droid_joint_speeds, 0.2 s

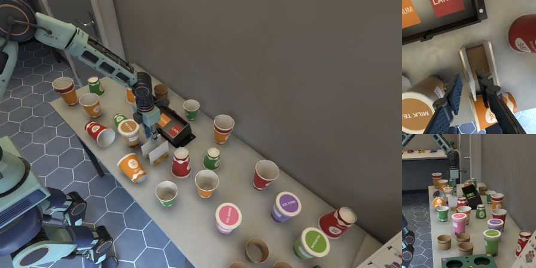R joints -9 39 -30 104 28 43 -35, 505 -114 126, 0 0 -100, 0 -100 0, 28. Torso joints 405. Base. Camera 175 -659 915, 49 40 -78, 69 -72 6

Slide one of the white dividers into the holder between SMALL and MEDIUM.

[0.08, 0.16, 0.12, 0.04, 0.10, -0.24, -0.05, 0.79, 0.000, 0.000, 0.000, 0.00]
